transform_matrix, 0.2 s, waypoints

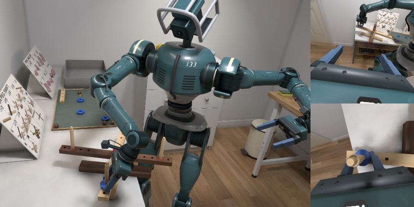R 558 -63 118, 30 -39 -87, -80 -61 -1, 46. L 209 426 302, 49 -79 -37, -85 -53 0, 110. Base. Camera 1141 329 796, -83 -34 -44, -42 90 10
right matrix: 0.525 -0.796 0.302 0.558 -0.696 -0.605 -0.385 -0.063 0.489 -0.008 -0.872 0.118; gripper: 0.046
left matrix: 0.198 -0.849 0.489 0.209 -0.319 -0.528 -0.787 0.426 0.927 0.000 -0.375 0.302; gripper: 0.110
base: 0.000 0.000 0.000

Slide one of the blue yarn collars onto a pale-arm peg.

right matrix: 0.525 -0.796 0.301 0.558 -0.696 -0.606 -0.385 -0.063 0.489 -0.008 -0.872 0.119; gripper: 0.036
